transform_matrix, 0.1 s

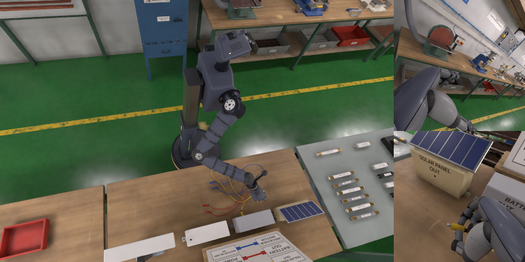R 220 -643 44, 43 11 -90, 23 -97 -1, 2, tips 17 34 106, 19 58 108, 6 44 65, -10 42 57, -22 41 53. L 477 448 362, 96 -6 -29, -8 -99 -8, 96, tips 15 12 123, 21 -106 124, 4 -106 125, -13 -107 122, -28 -104 102. Base. Camera -349 -774 1310, 19 45 -87, 97 -24 8
right matrix: 0.875 0.227 0.429 0.220 0.197 -0.974 0.113 -0.643 0.443 -0.015 -0.896 0.044; gripper: 0.002; thumb: 0.017 0.034 0.106; index: 0.019 0.058 0.108; middle: 0.006 0.044 0.065; ring: -0.010 0.042 0.057; little: -0.022 0.041 0.053
left matrix: 0.281 -0.084 0.956 0.477 -0.103 -0.993 -0.057 0.448 0.954 -0.082 -0.288 0.362; gripper: 0.096; thumb: 0.015 0.012 0.123; index: 0.021 -0.106 0.124; middle: 0.004 -0.106 0.125; ring: -0.013 -0.107 0.122; little: -0.028 -0.104 0.102
base: 0.000 0.000 0.000

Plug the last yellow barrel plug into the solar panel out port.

right matrix: 0.884 0.061 0.463 0.234 0.041 -0.998 0.052 -0.643 0.465 -0.027 -0.885 0.045; gripper: 0.001; thumb: 0.018 0.036 0.105; index: 0.019 0.054 0.106; middle: 0.006 0.045 0.065; ring: -0.010 0.041 0.058; little: -0.021 0.041 0.053
